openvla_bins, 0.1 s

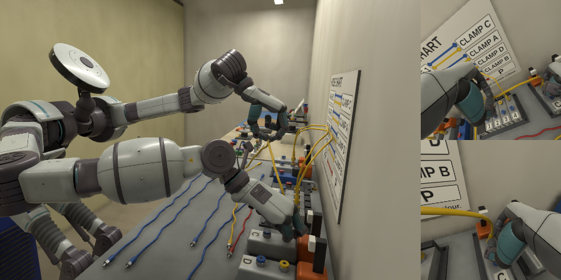R 185 227 635, 40 78 48, 59 18 -79, 0, tips 25 43 132, 28 70 134, 9 56 78. L 176 2 777, 7 97 21, -97 1 26, 0, tips 25 -48 134, 28 -66 137, 9 -56 79. Base. Camera 433, 1 -97 -22

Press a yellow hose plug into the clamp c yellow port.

128 125 127 128 128 128 0 128 128 128 128 128 128 128 128 128 128 128 128 128 128 128 0 128 128 128 128 128 128 128 128 128 128 128 128
